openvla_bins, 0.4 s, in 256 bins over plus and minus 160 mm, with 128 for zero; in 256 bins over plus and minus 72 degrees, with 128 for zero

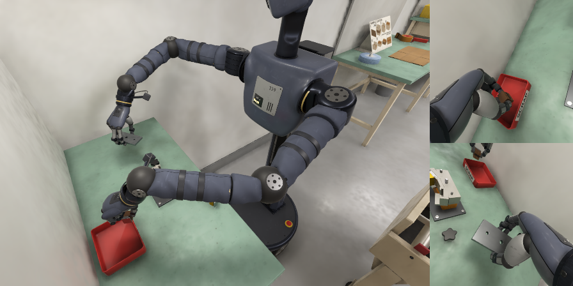R -373 -22 910, 1 74 68, -37 63 -68, 46, tips 15 16 124, 25 77 125, 6 77 125, -10 43 56, -22 42 51. L -272 222 661, 2 74 68, 100 2 -5, 8, tips 21 -32 124, 15 -64 125, 7 -45 63, -10 -43 56, -22 -42 51. Base. Camera 737, -1 -74 -68

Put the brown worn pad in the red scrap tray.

128 128 128 128 128 128 85 129 128 128 127 128 128 128 128 128 128 128 128 128 128 128 113 170 129 128 110 111 0 126 129 129 128 128 128 128 128 128 128 128 128 128 128 128 128 128 128
